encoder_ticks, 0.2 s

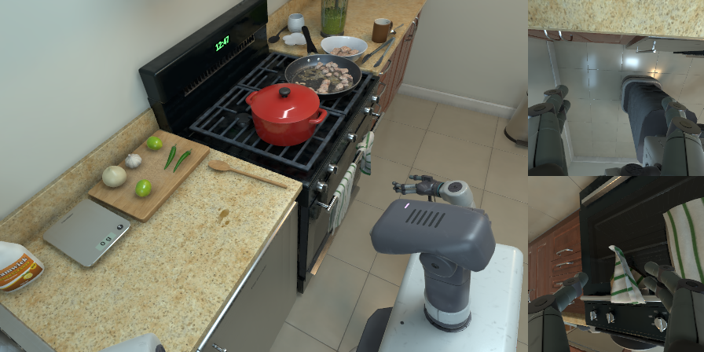R joints 0 1 84 93 -107 63 24, 269 -749 660, 78 -37 -50, 46 88 7, 80, tips 0 -49 145, 12 48 147, -12 48 147. L joints 157 73 -105 109 -64 115 -50, 429 332 1095, 0 0 -100, 0 -100 0, 126, tips 0 75 145, 12 -74 147, -12 -74 147. Torso joints 122. Camera 240 319 1732, 39 -56 -73, -86 -51 -6
2045,2063,3000,3104,827,2768,2320,80,0,-49,145,12,48,147,-12,48,147,3838,2876,849,3292,1315,3361,1484,126,0,75,145,12,-74,147,-12,-74,147,122

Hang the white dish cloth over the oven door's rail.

done
